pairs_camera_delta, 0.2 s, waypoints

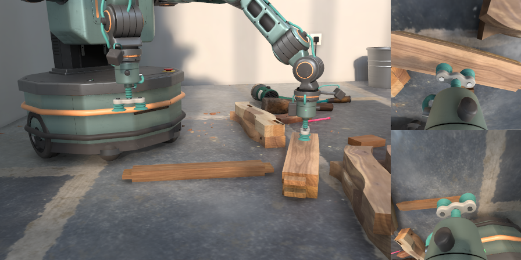R -147 -46 801, 3 97 26, -98 7 -18, 40. L 308 19 1006, 3 97 26, -32 26 -91, 40. Camera 378, -3 -97 -26

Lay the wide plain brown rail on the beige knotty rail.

R: position x=+0 y=-1 z=+0 rotation rx=+0.0 ry=+0.1 rz=-0.1 | L: position x=-12 y=-64 z=+16 rotation rx=-0.4 ry=+0.5 rz=+0.3
